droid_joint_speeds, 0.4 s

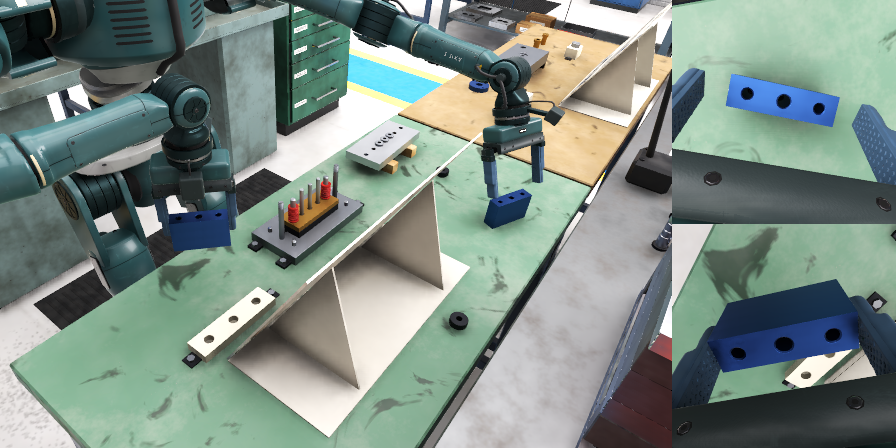R joints 69 44 -84 129 -107 93 -56, 327 -138 123, 1 -1 -100, 65 76 0, 89. L joints 64 37 -57 47 -107 64 -21, 664 364 87, 37 -16 -91, -40 -92 0, 110. Torso joints 480. Base. Camera 858 -526 644, -44 64 -63, 80 60 5

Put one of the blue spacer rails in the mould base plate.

[0.07, -0.40, 0.13, -0.20, 0.11, 0.18, 0.88, 0.31, 0.00, 0.00, 0.00, 0.00, 0.00, 0.00, 0.00, 0.00, 0.000, 0.000, 0.000, 0.000]
